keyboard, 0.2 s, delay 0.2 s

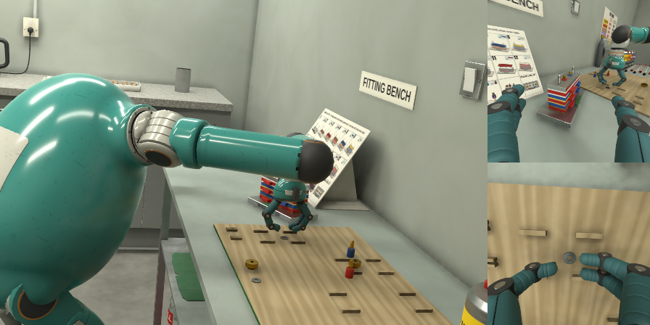R 170 553 1530, 0 100 0, 95 0 31, 29, tips 0 -24 129, 12 22 131, -12 23 131. L 33 454 1877, 84 9 -54, -54 0 -84, 126, tips 0 75 145, 12 -74 147, -12 -74 147. Base. Camera 583, 3 24 97, 99 -11 0

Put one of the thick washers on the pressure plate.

R> f1
